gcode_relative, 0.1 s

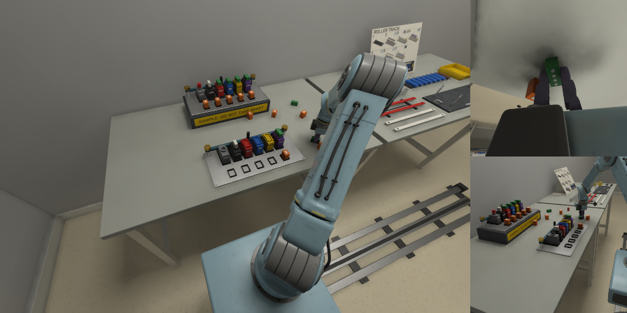R 446 -398 24, 1 -1 -100, 75 -67 1, 17. Base. Head -20 50. Camera 12 158 616, 60 -23 -77, -35 -94 0

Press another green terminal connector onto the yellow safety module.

G91 G1 X1.0 Y2.8 Z6.0 A0.0 B0.0 C-0.5 S0.0
